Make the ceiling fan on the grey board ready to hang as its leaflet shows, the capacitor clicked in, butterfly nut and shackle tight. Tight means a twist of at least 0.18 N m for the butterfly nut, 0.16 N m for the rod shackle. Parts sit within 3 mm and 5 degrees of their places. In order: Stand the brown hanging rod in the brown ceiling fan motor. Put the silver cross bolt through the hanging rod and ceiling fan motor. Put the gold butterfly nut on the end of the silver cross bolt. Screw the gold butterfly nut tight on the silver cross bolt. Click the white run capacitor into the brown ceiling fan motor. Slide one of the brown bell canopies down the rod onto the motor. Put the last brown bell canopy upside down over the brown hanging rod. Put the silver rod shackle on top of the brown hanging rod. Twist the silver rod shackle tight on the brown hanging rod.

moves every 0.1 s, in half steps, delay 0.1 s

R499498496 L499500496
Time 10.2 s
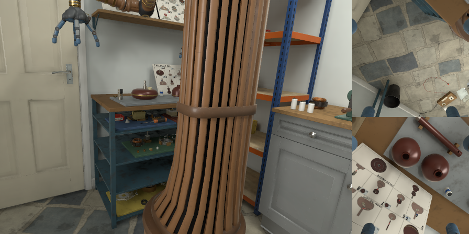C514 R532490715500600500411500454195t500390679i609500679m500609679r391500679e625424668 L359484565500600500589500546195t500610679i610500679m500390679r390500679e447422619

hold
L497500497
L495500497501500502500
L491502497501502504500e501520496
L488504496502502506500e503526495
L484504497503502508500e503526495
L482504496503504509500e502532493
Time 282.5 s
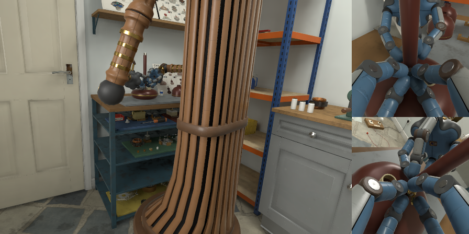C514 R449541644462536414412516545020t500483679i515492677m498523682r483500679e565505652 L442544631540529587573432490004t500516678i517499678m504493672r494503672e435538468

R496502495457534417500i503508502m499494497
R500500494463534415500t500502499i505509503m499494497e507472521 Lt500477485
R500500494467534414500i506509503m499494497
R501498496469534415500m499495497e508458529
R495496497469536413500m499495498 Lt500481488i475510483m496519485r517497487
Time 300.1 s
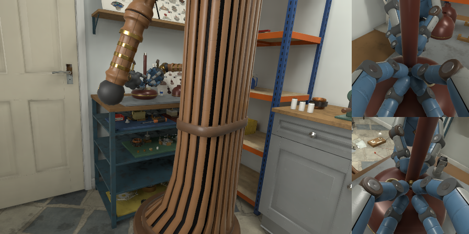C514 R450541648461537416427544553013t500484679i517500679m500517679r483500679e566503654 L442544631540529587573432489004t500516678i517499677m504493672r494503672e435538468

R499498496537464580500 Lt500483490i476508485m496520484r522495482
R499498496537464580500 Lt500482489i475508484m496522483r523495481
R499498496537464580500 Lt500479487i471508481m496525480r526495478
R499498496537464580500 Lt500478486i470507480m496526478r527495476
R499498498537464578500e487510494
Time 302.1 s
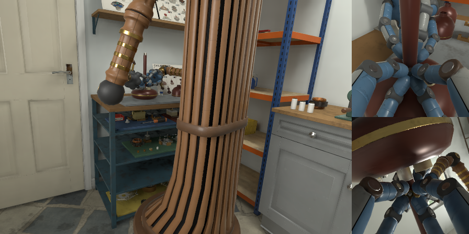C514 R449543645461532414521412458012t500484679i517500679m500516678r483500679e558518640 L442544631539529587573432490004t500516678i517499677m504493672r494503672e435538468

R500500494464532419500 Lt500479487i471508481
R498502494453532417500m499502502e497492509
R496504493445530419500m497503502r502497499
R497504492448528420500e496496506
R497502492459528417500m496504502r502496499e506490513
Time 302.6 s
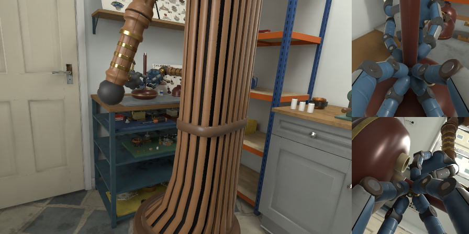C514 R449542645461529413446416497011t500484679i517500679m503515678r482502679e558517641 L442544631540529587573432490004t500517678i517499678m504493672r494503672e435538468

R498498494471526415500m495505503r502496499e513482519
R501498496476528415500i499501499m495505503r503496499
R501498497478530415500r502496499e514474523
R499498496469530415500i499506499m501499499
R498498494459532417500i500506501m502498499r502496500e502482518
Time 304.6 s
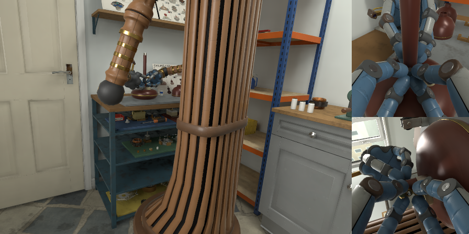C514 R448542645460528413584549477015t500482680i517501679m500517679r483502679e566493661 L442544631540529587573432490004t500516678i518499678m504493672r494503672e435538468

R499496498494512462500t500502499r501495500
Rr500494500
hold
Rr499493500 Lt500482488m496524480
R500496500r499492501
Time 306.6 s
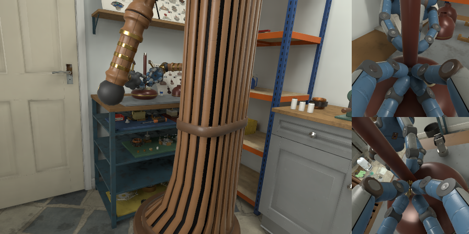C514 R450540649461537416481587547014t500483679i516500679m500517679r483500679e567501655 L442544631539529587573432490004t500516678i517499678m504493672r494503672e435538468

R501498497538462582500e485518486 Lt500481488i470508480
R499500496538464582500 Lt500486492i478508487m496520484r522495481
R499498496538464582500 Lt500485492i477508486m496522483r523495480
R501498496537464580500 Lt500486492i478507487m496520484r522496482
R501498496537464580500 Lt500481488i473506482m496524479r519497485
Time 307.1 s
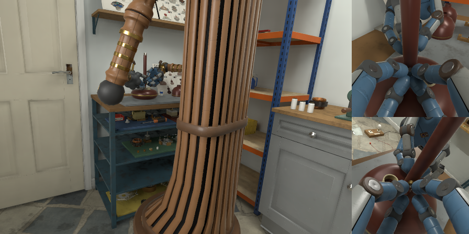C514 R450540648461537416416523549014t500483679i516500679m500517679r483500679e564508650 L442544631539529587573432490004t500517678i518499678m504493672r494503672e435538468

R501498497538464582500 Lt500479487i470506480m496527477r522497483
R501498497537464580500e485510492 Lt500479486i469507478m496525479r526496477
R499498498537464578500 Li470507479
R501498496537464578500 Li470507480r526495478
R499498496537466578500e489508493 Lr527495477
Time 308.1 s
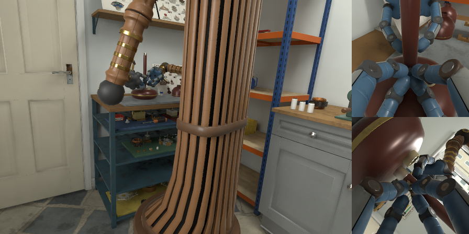C514 R450541648461537416483407467014t500483679i516500679m500517679r483500679e559516642 L442544631539529587573432490004t500516678i517499677m504493672r494503672e435538468

R500500494522478547500
R497502491508492516500
R495504485503500503500
R491504480500502500500e499502498
R494506481494500502500
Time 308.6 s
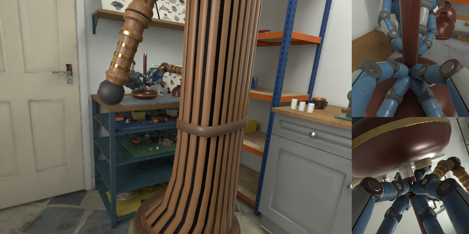C514 R449541647461538416524416451014t500483679i516500679m500517679r483500679e557518640 L442544631539529587573432490004t500516678i517499677m504493672r494503672e435538468

R496506487487500504500
R497504491489500504500m500501500
Lt500479487i469508479m496528476r529495474
Rm499502501
hold
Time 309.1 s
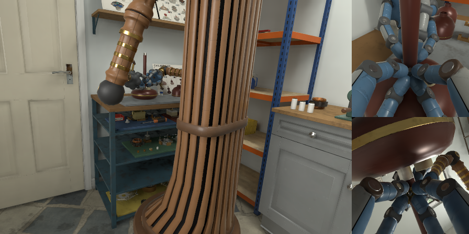C514 R448542645461531413526413457012t500483679i516500679m501515678r483500679e556519639 L442544631539529587573432490004t500516678i517499677m504493672r494503672e435538468

R498500494501502497500m499503502r501501500
R500498494493510473500i501499499m498503502 Li470508480
R501498496486520446500m498503502
R499498496478524434500m497504502r501501499e507488515
R499498496471526434500i500500501r500500499 Lt500480487i471509480
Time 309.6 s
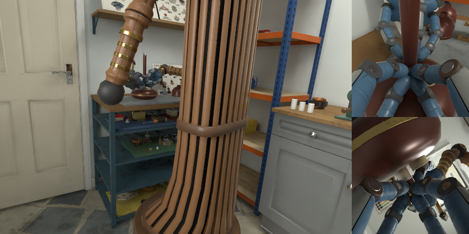C514 R449542645461535415498407463013t500483679i517500678m502516678r483500679e558518639 L442544631539529587573432490004t500516678i517499677m504493672r494503672e435538468

R498500494466526436500r500499500
R499502492460524437500t500501499m496504502e496494506
R499502490456522439500e494494506
R497502491454522439500e492498503
R497500491464522436500m495504503e499494504
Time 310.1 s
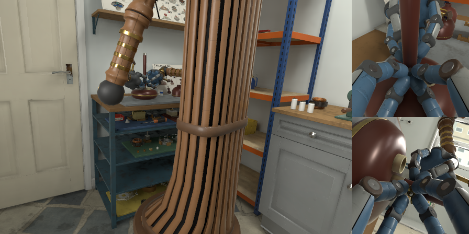C514 R449542645461527412439421503013t500483679i517500679m501516678r483500679e558517641 L442544631539529587573432490004t500516678i517499677m504493672r494503672e435538468

R497496492475520430500m495505503e507486515 Li471509481r529494473
R501494496482522428500e513480521
R500496500484524427500i500502500
R500496500482524428500m498500500
R500498500477526432500t500501500i500506500m499498499
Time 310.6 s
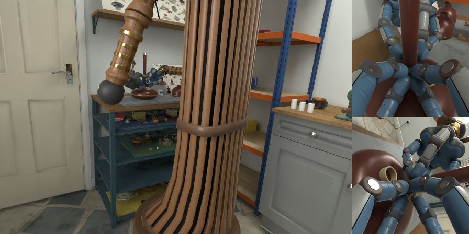C514 R449542645461534414408477532019t500483679i517495679m499521681r484500679e561513644 L442544631539529587573432490004t500516678i517499677m504493672r494503672e435538468

R497500499470528434500i500506500m499496498e503486516 Lt500480488i471510481m496528475r530494472
R497502497464528436500i500507500m498495498
R498502494459524440500i502505500m498495497
R497502492457522441500i502505501m499495498e491496505
R497502492460522437500t500501499m499495497e497490509
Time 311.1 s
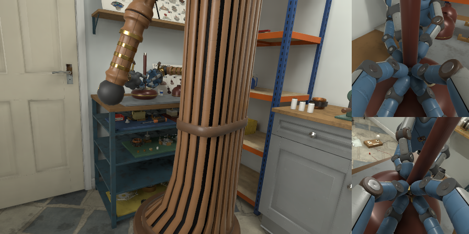C514 R448542645461529412425545548016t500483679i515500677m499519680r484500679e562510647 L442544631539529587573432490004t500516678i517499677m504493672r494503672e435538468

R500500494468522435500i503502502e502486512
R501496497475522432500i501499501 Lt500481488i472510482r529494473
R503494501483522430500i500497500m499497499
R500494500485524429500e512464530
R496494499481526430500i499497500
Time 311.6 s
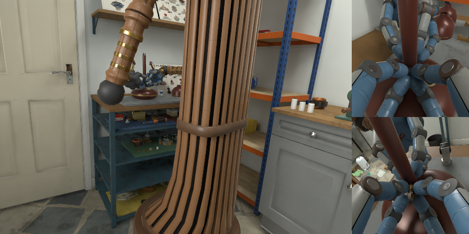C514 R449542645461532414480589541014t500484678i517502679m500518679r484500679e564506651 L442544631539529587573432490004t500516678i517499678m504493672r494503672e435538468

R497496497475526432500t500500501m498496498
R498498494470526436500e500478519
R497500492464526438500t500499501
R497502492459526440500t500498502
R497504491457524441500t500497502m499497499e487494504
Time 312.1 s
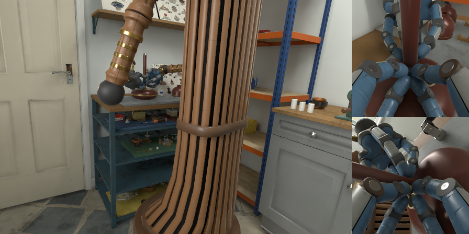C514 R448542645461531413546588511010t500486678i517500679m500516679r484500679e566499657 L442544631539529587573432490004t500516678i517499678m504493672r494503672e435538468

R496504489457520441500t500496502e487490506
R499500492468520437500e497478516
R500496494481520430500t500496502m499498499e507460527
R501494497484522427500m499499500
R500494500485524431500t500499500m499500500r500497500
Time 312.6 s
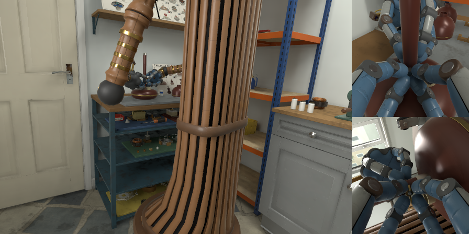C514 R448542645460529413587543475013t500482680i517500679m501515678r483503679e566494660 L442544631539529587573432490004t500516678i517499678m504493672r494503672e435538468

R500496500492516456500t500501499m498500499r500495500
R499498498497506484500
Rm497500499r500493500
Rt500503498r500492500
R497498499503500503500t500504498m497500500 Lt500482489m497529474r529494472
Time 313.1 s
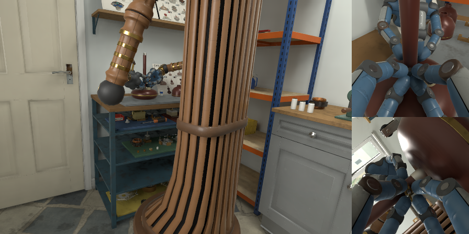C514 R449542645461535415592517465016t500480680i517500679m501516678r483505679e567487664 L442544631539529587573432490004t500516678i517499678m504493672r494503672e435538468

R499496503510496511500r500491500
R500494506515492520500t500504498r500490500e499494503
R506490511512492517500r499493501
R510488516508496510500t500501500r499501501
R508492512515486531500t500499501r500505501
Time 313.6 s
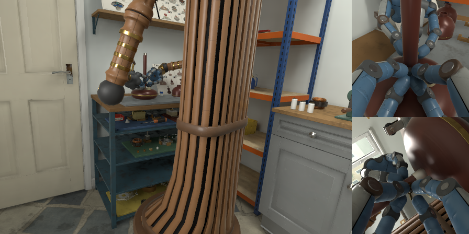C514 R449541647461537416591530471013t500485678i517500679m499518679r483494679e568486665 L442544631539529587573432490004t500517678i518499678m504493672r494503672e435538468

R504496505529472560500m501499500r500505500
R502498499536466575500e494534481
R501498496534466577500m502500500
R501498496534466577500e492532482
R501498497536466576500
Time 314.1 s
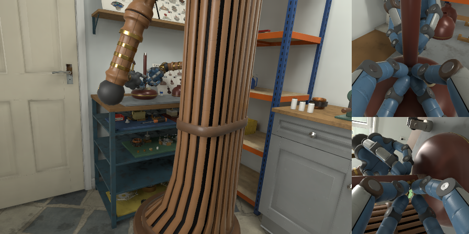C514 R450540649461537416559580508012t500484679i517500679m500516678r483500679e568493661 L442544631539529587573432490004t500517678i518499678m504493672r494503672e435538468

R500498500536466576500
R499500498534466577500e486526484
R499500496534464577500
R499500496535466573500
R497500492522480547500
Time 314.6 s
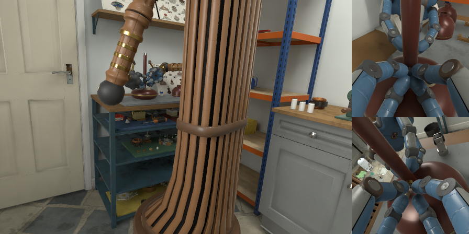C514 R450540649462537415483587546013t500484679i517500679m500516678r483500679e567501655 L442544631539529587573432490004t500517678i518499678m504493672r494503672e435538468

R497500491508492516500
R497504484e494498502
R494506481500500500500e496500499
R494506481491500503500
R495504485483502506500 Li473510482m496529473r530493471
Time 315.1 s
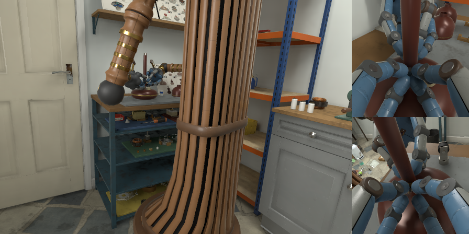C514 R449541646462536415467581549013t500484679i517500679m500516678r483500679e566503653 L442544631539529587573432490004t500516678i518499678m504493672r494503672e435538468

R497502491484508489500t500499500 Lt500479487i470508480m496530472r523497482
R498498494489512466500m500500501
R498496494490514457500
R499498496489516455500e504474520 Lt500481488i472509481r526495478
R499498496487516456500
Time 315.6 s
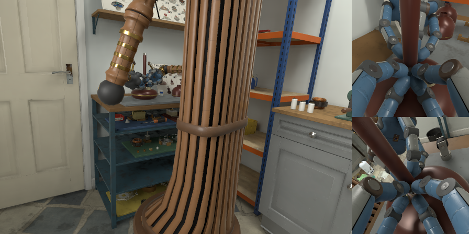C514 R448542645461533414491591540012t500485678i517499679m500517679r483500679e565504653 L442544631539529587573432490004t500517678i517499678m504493672r494504672e435538468

R499498496487516460500i500502499m500500499
R499500496492510475500t500497502
R501500496497504491500i499503499r501499499
hold
Rt500496502i498504499r502499499
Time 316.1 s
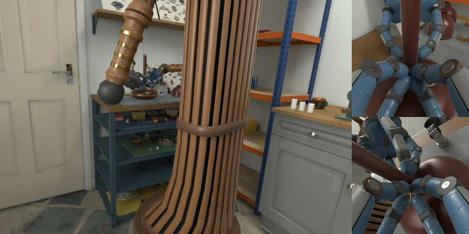C514 R448542645461536415517593531012t500484678i518498679m500517678r482500679e567500656 L442544631539529587573432490004t500517678i517499678m504493672r494504672e435538468

R499498496499502498500
R498498494493506485500
R498498494485512473500
R498500494480514467500i498503499e495488510
R497500492478514465500t500495503
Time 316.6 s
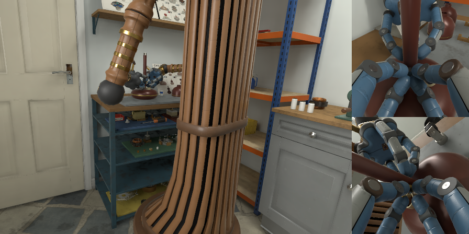C514 R448542645461534415531592522012t500485678i518500679m500517678r483500679e567500656 L442544631539529587573432490004t500517678i517499678m504493672r494504672e435538468

R497500492476514466500
R497502491474514467500t500494503
R497502491473512465500i497502499
R496502489473512465500t500493503e487496504
R497500491477512463500t500494503e492490509 Li472510482m497530471r526495477
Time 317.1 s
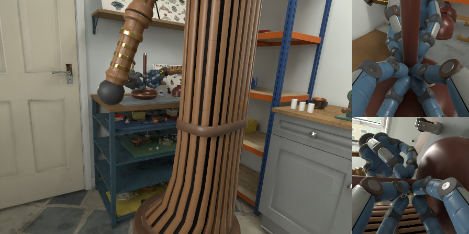C514 R448542645460526412561579495013t500484679i516500679m500517678r483500679e565499657 L442544631539529587573432490004t500517678i517499678m504493672r494504672e435538468

R499498490482510464500e495488510
R500498494490506476500t500502499
Rt500504498r501498500
Rt500504498i499502500r501497500
Rr501496500
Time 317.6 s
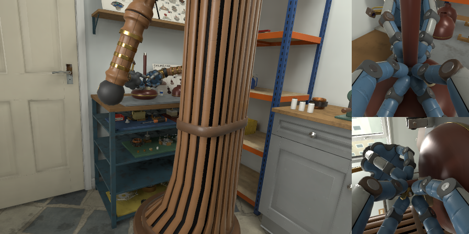C514 R448542644460524412576563483015t500482680i516500679m500517678r483502679e565497659 L442544631539529587573432490004t500517678i517499678m504493672r494504672e435538468

R499498496499502498500
R501498496497506484500 Lm497531471r527494476
R501496496495510466500i499501499r501495500
R499496498492512456500
R499496498492514456500r501494500
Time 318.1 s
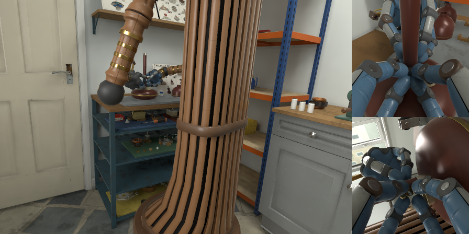C514 R448542645460528413584549477014t500483679i517499679m500517679r483503679e566494660 L442544631539529587573432490004t500517678i518499678m504493672r494503672e435538468

R499496498492514456500r501492500e499462522
R497496499490516459500i497504499
R497496499496510474500i496505498r501490499
R499498496499504490500i496506498
Ri496505498r499490501
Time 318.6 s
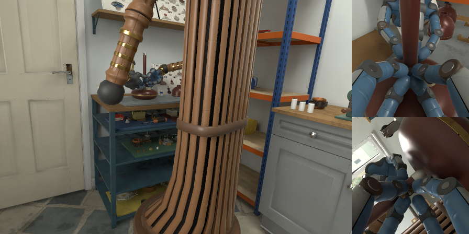C514 R448542645461535415592518465014t500483679i518500679m500517679r485501678e567486665 L442544631539529587573432490004t500517678i517499678m504493672r494504672e435538468

Rr498493501
Ri497502498
R499498496503500501500i497501498r497496501
R499496503508496512500
R500492506516490522500i498500499r497497502
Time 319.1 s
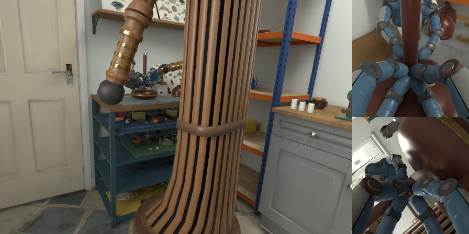C514 R448542645461536415592519466014t500483679i516502678m500517679r485497678e567486665 L442544631539529587573432490004t500517678i517499678m504493672r494504672e435538468

R504490511512492517500i499499500r498499501
R508488516508496510500t500501499i502498501 Lt500479487i471508481m497531470r523496482
R508492512515486533500i502498501r501504499e497506499
R506496504530470564500r501505499e494524487 Lt500480488
R502498499537464580500i501499501r501504500
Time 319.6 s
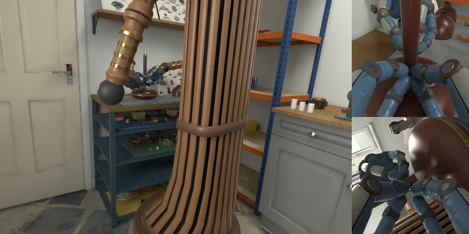C514 R449540649461537416586547481013t500484678i516501678m500517679r483497679e568486665 L442544631539529587573432490004t500517678i517500678m504493672r494504672e435538468

R499496496539462584500e492536477
R500498494539462584500
R501498496539462584500t500500501e489532480
R499500498539462584500
R499498498538464582500e486526484 Li472509481m497530471r522496482
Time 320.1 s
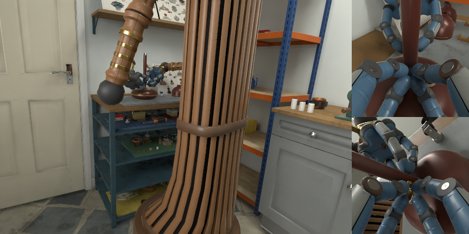C514 R450540649461537416522593531013t500484679i517500679m500517679r483500679e567496658 L442544631539529587573432490004t500517678i517500678m504493672r494504672e435538468

R501498497538464582500
R501498497539462584500
R501498496538462582500e485520486
R499498496537464580500
R499498498537464580500
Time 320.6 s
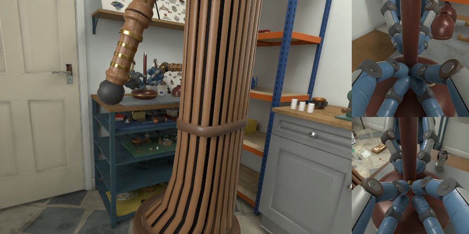C514 R450540649461537416440560554013t500484679i517500679m500517679r483500679e566504653 L442544631539529587573432490004t500517678i517500678m504493672r494504672e435538468

R499498496537464580500
R499498496537464578500
R501498496537464578500
R501498497536464576500
R498498494526476552500
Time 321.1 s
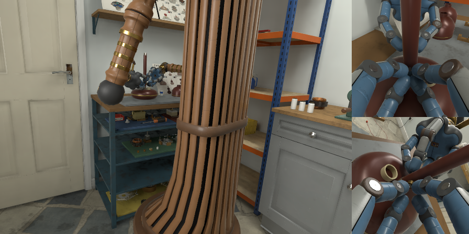C514 R450540649462537416408480533013t500484679i517500679m500517679r483500679e562510647 L442544631539529587573432490004t500517678i517500678m504493672r494504672e435538468

R497500491
R495504485
R494506481500500500500e496502499
R494506483494500502500e493504498
R498506488489500504500m501499500
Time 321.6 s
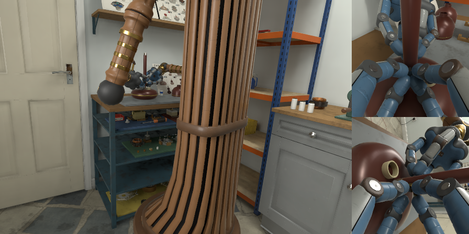C514 R449541646462537415410463525014t500484679i517500679m499518679r483500679e561513645 L442544631539529587573432490004t500517678i517500678m504493672r494504672e435538468

R499504490491500505500
Rt500499500
R498500494498500501500m502498500 Lt500481488i472509482
Ri502500501
hold
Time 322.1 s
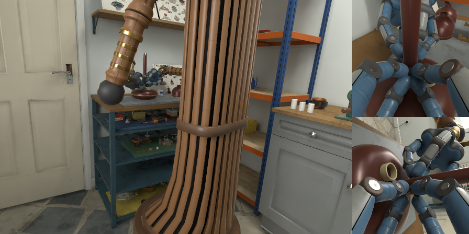C514 R449542645461531413411462527015t500483679i515499678m499517679r483500679e560514644 L442544631539529587573432490004t500517678i517500678m504493672r494504672e435538468

R501498496501500497500t500500499i502501501m502498499 Lt500479487
R501498496495508479500
R501498496489518453500i503501501
R501498496482522441500e506482519 Lt500480488
R499498496476522441500t500500501i502503501
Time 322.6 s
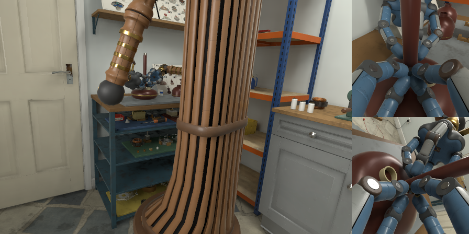C514 R449542645461535415408486536014t500483678i516498678m501516679r483500679e561514644 L442544631539529587573432490004t500517678i517500678m504493672r494504672e435538468

R497500497471522444500m499500500 Lt500481488i473510483m497531470r524495480
R496500495467524446500i502503501e496494508
R497500492463522447500m499501500
R499500492461520448500i503504502
R497500492463520447500i504504502r501498499e496494506
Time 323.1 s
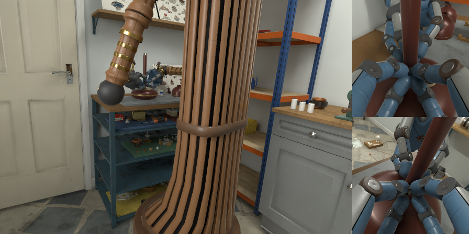C514 R448542645461529413426546548013t500483679i515498678m500516679r483501679e562511647 L442544631539529587573432490004t500517678i517500678m504493672r494504672e435538468

R497500492469518445500i505504503e499488511
R500498494476518441500i504503502e506482517
R499494498483520436500r501497499 Lr525495479
R497492499487522437500
R496494499488522439500i498501499
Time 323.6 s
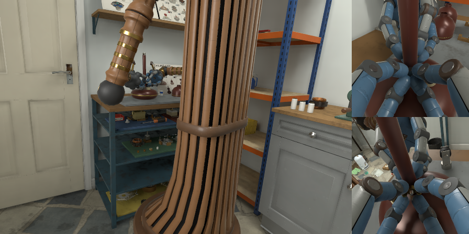C514 R449542645461530413473587542014t500483679i521502681m500517679r483501679e564507650 L442544631539529587573432490004t500517678i517500678m504493672r494504672e435538468

R493496498488518451500i497501498
R494498496490512470500t500499500i496500498e498482513
R496498495493510479500r503499499
R499498496494510481500i497500499r504499499
R499498496492510482500t500497502i497500499r505499499
